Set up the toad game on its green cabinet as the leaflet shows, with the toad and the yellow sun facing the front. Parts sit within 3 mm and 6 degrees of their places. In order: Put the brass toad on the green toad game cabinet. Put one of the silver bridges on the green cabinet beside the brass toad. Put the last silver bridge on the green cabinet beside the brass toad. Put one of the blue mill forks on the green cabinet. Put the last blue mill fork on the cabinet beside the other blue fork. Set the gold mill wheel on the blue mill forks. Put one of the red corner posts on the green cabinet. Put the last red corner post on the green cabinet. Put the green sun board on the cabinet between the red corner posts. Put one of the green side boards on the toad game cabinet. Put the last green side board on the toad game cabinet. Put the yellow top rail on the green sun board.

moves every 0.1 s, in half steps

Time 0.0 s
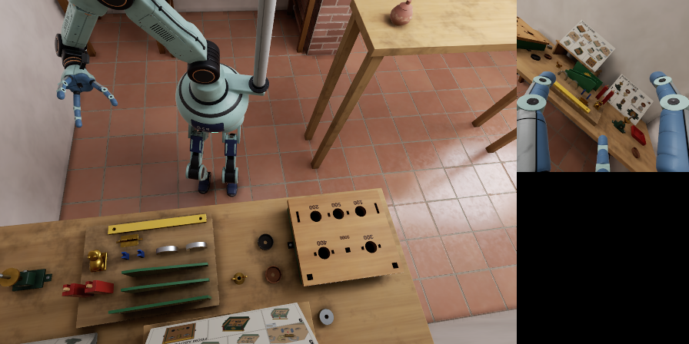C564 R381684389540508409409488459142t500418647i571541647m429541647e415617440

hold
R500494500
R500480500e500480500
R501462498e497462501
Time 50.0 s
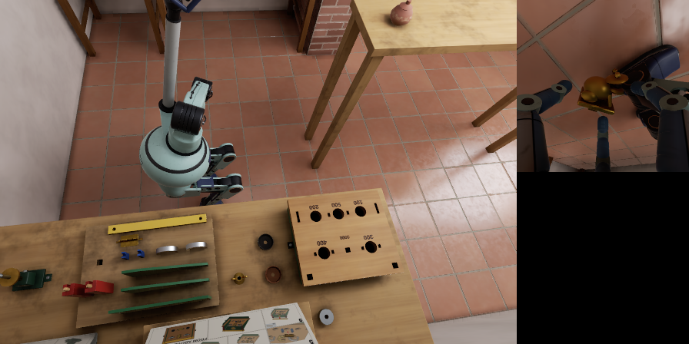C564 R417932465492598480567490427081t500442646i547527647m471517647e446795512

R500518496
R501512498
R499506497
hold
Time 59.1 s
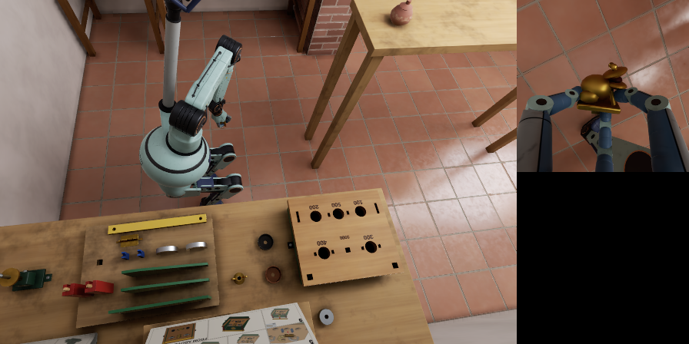C564 R469876518514597521568505427035t500462647i524512644m494509646e484730513

R561442525512498485500
R563440521512498485500
R563438519512498485500
R564438517512498485500
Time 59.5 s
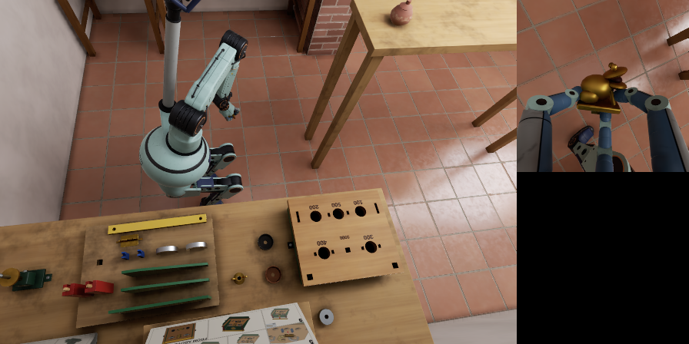C564 R485861524524592530570505429035t500462647i524512644m493509646e489719507

R563438515510498484500
R562436510511498483500t501522493i496494497m505480492
R560436509511498483500
R559436507509500482500
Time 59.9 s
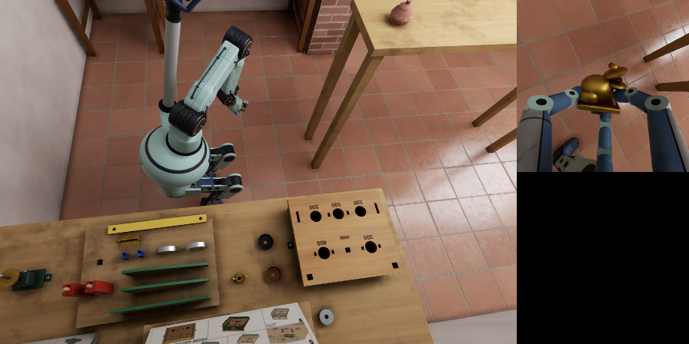C564 R498847527534586538572502430035t500462647i524512644m493509647e493709499

R562434506509500482500
R561434501509500482500
R558434500509500480500
R558432498508500479500
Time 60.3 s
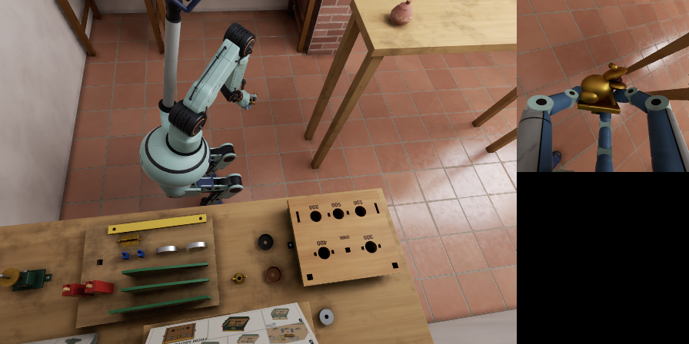C564 R512833527546578543572497430035t500461647i524512644m493509647e495699491

R557434495507502481500
R558432494508502479500
R555432490508502479500
R554430488506504479500
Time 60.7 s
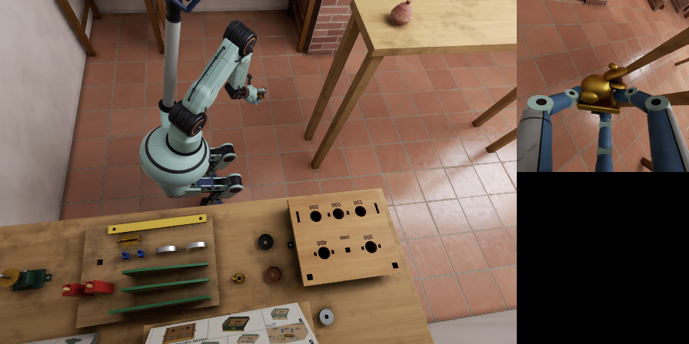C564 R525818526557568546570490429035t500461647i524512644m493509647e496690483

R554428488506504479500
R552430485506504479500
R549430482506504479500
R547428481504506478500
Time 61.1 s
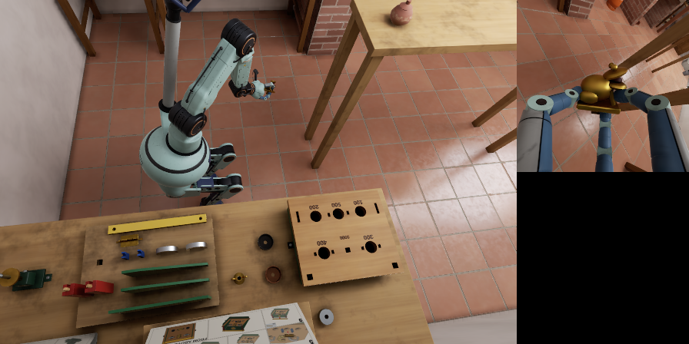C564 R536802523568557547566483427035t500461647i524512644m493509647e494683474

R548428479504506478500
R547426477504506478500
R546426474504508478500
R541426475504508478500
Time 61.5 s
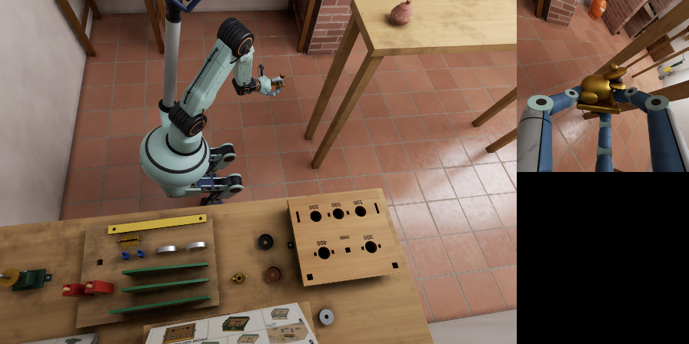C564 R547786518578544545559474423035t500461647i524512643m493509647e492676466

R540428472504508478500
R538430471502510477500
R530440475502508482500
R520456482503506486500
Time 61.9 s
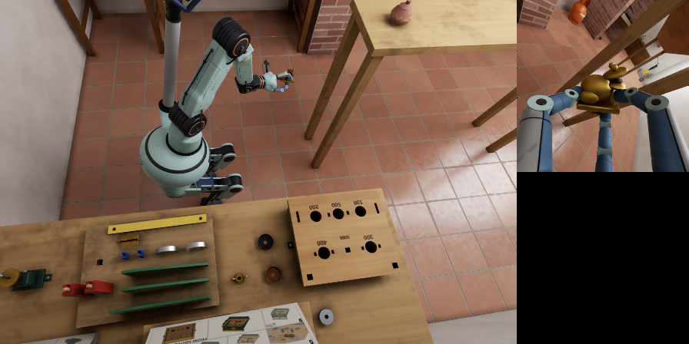C564 R555771512586531541550468419035t500461647i524511643m493509647e488671459

R510476489501504492500
R503492497
hold
hold
R499498502
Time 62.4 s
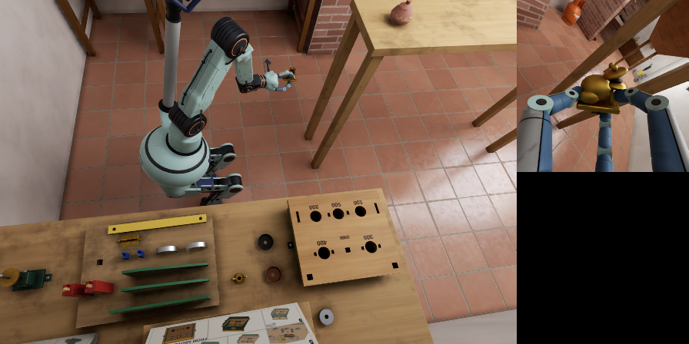C564 R556768510588528539547466418035t500461647i524511643m493509647e488670458

R499490502e498492499
R498482499e496484499
R498472499e494474498
R498464499t501522493i495495497m506479491e494466500
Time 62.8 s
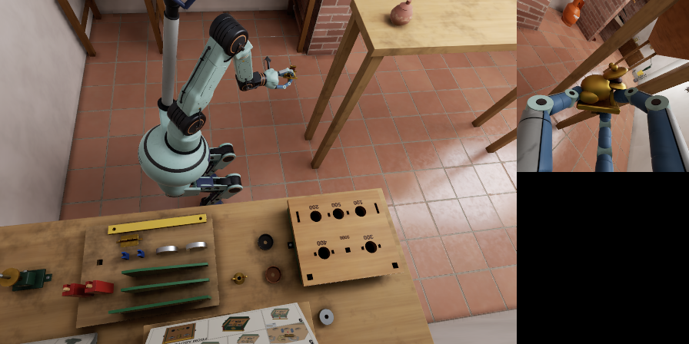C564 R556764511588528539547466418035t500461647i524511643m493509647e487667458

R498454499e492458499
R500448500e488452498
R501446498e487452495
R501446498e489452496
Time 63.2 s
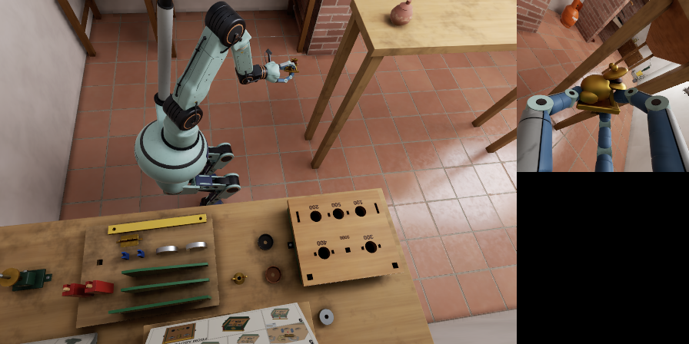C564 R556752510588528539547466418035t500461647i524512643m493508647e484657457

R500454500e495458502
R500458500e498460506
R500458500e498458506
R500458500e499458504
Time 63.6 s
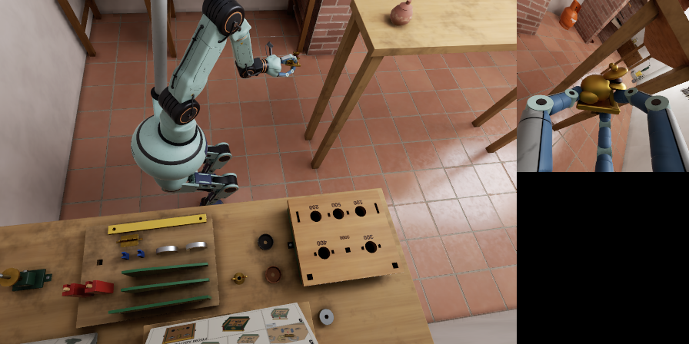C564 R556743510588528539547466418035t500461647i524512643m493508647e483647458

R500458500e497460503
R500458500e497460503
R500456500e497460501
R502454501e497458501
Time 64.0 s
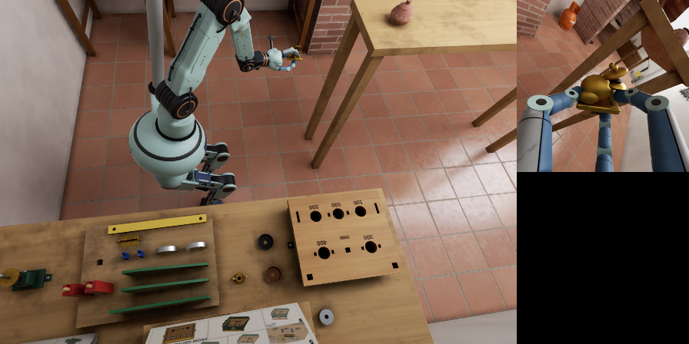C564 R556734511588528539547466418035t500461647i524512643m493508647e483638458

R502454501e497458501
R500458500e499460502
R500460500e499460502
R500456500e499458502
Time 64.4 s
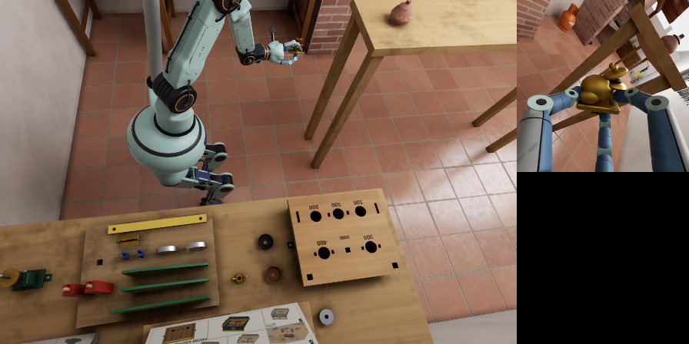C564 R557726511588528539547466418035t500461647i524512643m493508647e482629459

R500452500e498454499
R500456500e499456502
R500454500e499456502
R500454500501500498500e501454503
